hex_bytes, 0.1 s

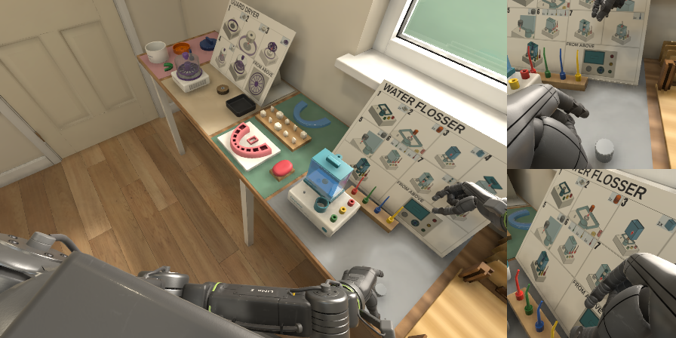R 423 509 283, -46 87 19, 40 1 92, 12, tips 12 22 105, 12 57 106, 5 37 62, -9 34 55, -18 32 50. L 266 590 105, 60 77 -22, -35 0 -94, 59, tips 13 10 104, 13 -88 104, 5 -37 62, -9 -33 56, -18 -33 50. Base. Camera 685, 0 80 60, 100 0 0

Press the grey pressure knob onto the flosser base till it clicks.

800800800800800800DAC80080080080080080080080080080080080080080080078579B86E80080080077B8017E7804800811806800800800800800800800800800800800800
